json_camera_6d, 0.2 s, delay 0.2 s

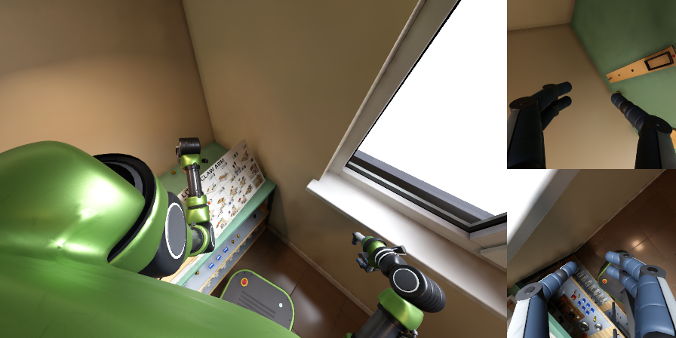R 385 301 618, 13 41 90, 21 88 -43, 41, tips 0 -30 145, 12 28 147, -12 29 147. L -334 -54 880, -33 -17 93, -12 98 13, 57, tips 0 38 146, 12 -36 146, -12 -37 146. Base. Camera 1655, 0 -61 -79
{"right": {"position": [0.385, 0.301, 0.618], "rotation": [0.969, -0.245, -0.031, 0.208, 0.877, -0.433], "gripper": 0.041, "thumb": [0.000, -0.030, 0.145], "index": [0.012, 0.028, 0.147], "middle": [-0.012, 0.029, 0.147]}, "left": {"position": [-0.334, -0.054, 0.880], "rotation": [0.936, 0.064, 0.346, -0.116, 0.984, 0.134], "gripper": 0.057, "thumb": [0.000, 0.038, 0.146], "index": [0.012, -0.036, 0.146], "middle": [-0.012, -0.037, 0.146]}, "base": [0.000, 0.000, 0.000]}

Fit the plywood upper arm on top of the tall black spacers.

{"right": {"position": [0.386, 0.301, 0.618], "rotation": [0.969, -0.245, -0.032, 0.208, 0.878, -0.432], "gripper": 0.042, "thumb": [0.000, -0.029, 0.145], "index": [0.012, 0.029, 0.147], "middle": [-0.012, 0.029, 0.147]}, "left": {"position": [-0.329, -0.069, 0.889], "rotation": [0.811, 0.516, 0.277, -0.504, 0.856, -0.117], "gripper": 0.058, "thumb": [0.000, 0.038, 0.146], "index": [0.012, -0.037, 0.146], "middle": [-0.012, -0.037, 0.146]}, "base": [0.000, 0.000, 0.000]}
